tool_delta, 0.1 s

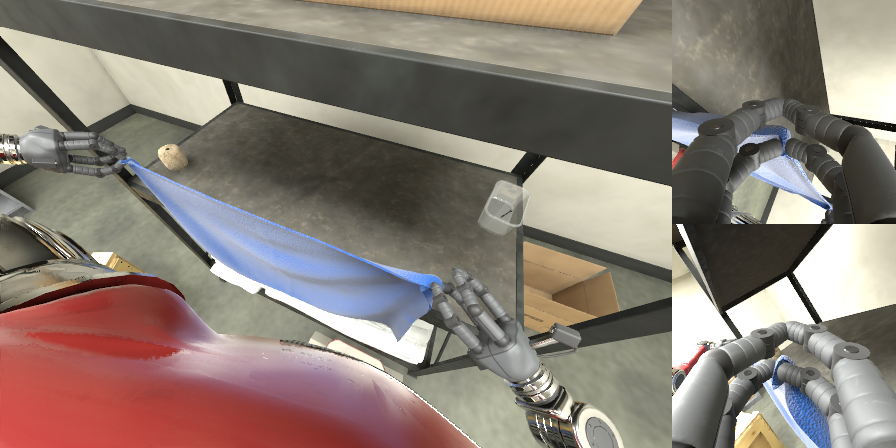R 189 369 144, -56 -23 79, 62 52 59, 0, tips 18 -2 147, 18 6 149, -18 1 143, -18 -14 149. L -548 379 483, 74 48 48, 45 -88 18, 0, tips 18 4 146, 18 -5 148, -18 -8 143, -18 8 145. Head 25 54. Camera 1436, 0 81 58, 100 0 0

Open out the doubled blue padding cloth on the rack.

R500500499t500532477i500453461m500465474r500548464 L499499500500500482500t500469478i500545462m500534477r500464473
